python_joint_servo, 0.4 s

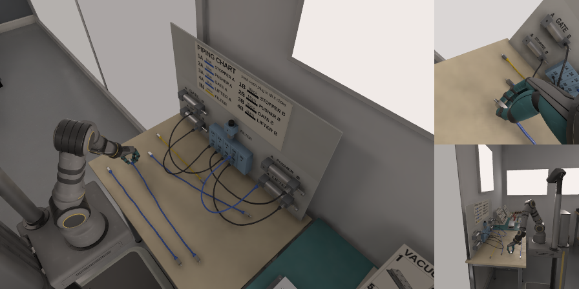R joints 9 20 57 139 -90 40 125, 341 203 33, -4 2 -100, 100 -6 -4, 9, tips 13 29 105, 19 51 105, 3 51 105. Torso joints 567. Base. Camera 108 -642 1058, 43 50 -75, 76 -65 1
arm.servo_j([0.159, 0.343, 0.994, 2.434, -1.564, 0.695, 2.187])
arm.gripper.move(0.009)
arm.move_thumb(0.013, 0.029, 0.105)
arm.move_index(0.019, 0.051, 0.105)
arm.move_middle(0.003, 0.051, 0.105)
torso.move(0.567)
base.move(0.000, 0.000, 0.000)

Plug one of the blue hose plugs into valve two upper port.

arm.servo_j([0.261, 0.207, 1.040, 2.445, -1.376, 0.626, 2.118])
arm.gripper.move(0.000)
arm.move_thumb(0.016, 0.054, 0.094)
arm.move_index(0.016, 0.035, 0.099)
arm.move_middle(0.004, 0.042, 0.101)
